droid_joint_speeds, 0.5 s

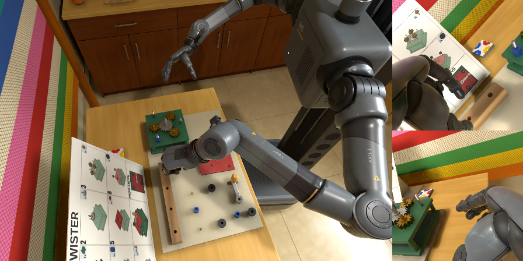R joints 20 71 -41 104 -64 23 -169, 526 -115 116, -9 80 -60, 100 9 -3, 96, tips 17 -13 122, 29 106 123, 6 107 125, -18 107 121. L joints 9 77 -14 128 53 -64 43, 538 305 158, 2 -1 -100, -100 8 -2, 18, tips 17 -22 123, 26 -70 125, 6 -43 75, -13 -40 67. Torso joints 629. Base. Camera 508 615 827, -4 -55 -84, -100 4 2

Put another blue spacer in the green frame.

[0.00, 0.00, 0.00, 0.00, 0.00, 0.00, 0.00, 0.00, 0.000, 0.000, 0.000, 0.000, 0.000, 0.000, 0.000, 0.000, 0.000, 0.000, 0.000, 0.000, -0.76, 0.11, 0.62, -0.04, 0.31, 0.31, -0.53, 0.81, 0.000, 0.000, 0.000, 0.000, 0.000, 0.000, 0.000, 0.000, 0.000, 0.000, 0.000, 0.000, 0.000, 0.000, 0.000, 0.000]
